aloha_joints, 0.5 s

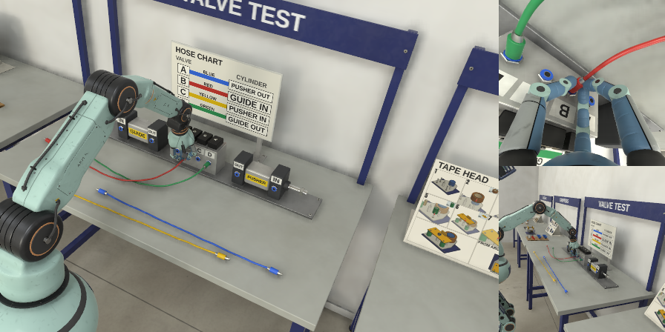R joints -1 44 78 8 35 -108, 659 32 73, 29 9 -95, -22 98 2, 8, tips 0 -17 148, 8 6 146, -5 6 146. Torso joints 291. Base. Camera -435 -690 1032, 74 30 -60, 45 -89 11
[-0.016, 0.766, 1.354, 0.142, 0.611, -1.877, 0.05, 0.000, -0.017, 0.148, 0.008, 0.006, 0.146, -0.005, 0.006, 0.146, 0.291, 0.000, 0.000, 0.000]

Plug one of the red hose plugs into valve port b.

[-0.012, 0.787, 1.315, 0.143, 0.621, -1.884, 0.04, 0.000, 0.006, 0.136, -0.001, -0.013, 0.135, 0.004, -0.012, 0.135, 0.291, 0.000, 0.000, 0.000]
